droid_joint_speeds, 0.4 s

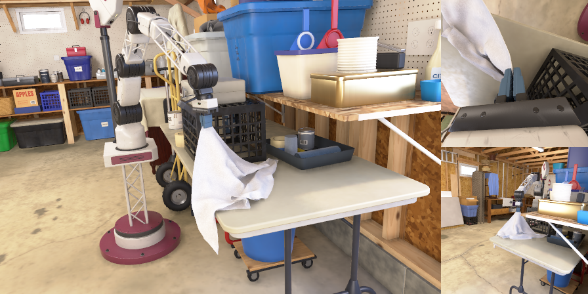R joints 74 30 13 76 1 61 -100, 304 -964 990, 1 -1 -100, -43 90 -1, 3. Camera -3 -2274 1270, 25 93 -27, 96 -28 -6

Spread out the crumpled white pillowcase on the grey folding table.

[0.05, -0.32, 0.14, 0.40, -0.02, -0.22, -0.41, 0.94]
